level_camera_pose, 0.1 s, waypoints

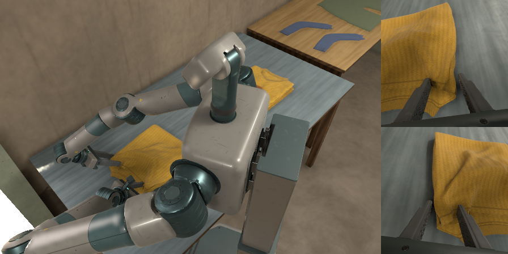R -392 1162 889, 59 71 39, 63 -10 -77, 54. L -226 1164 729, 40 71 58, 77 10 -63, 60. Base. Camera 1185, -2 73 68, 100 3 0
R402790472559571539563490423054 L444791432540571558577510437060 B500500500

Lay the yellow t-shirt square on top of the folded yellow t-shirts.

R402791472558572538563490423054 L443792432539572558577510437060
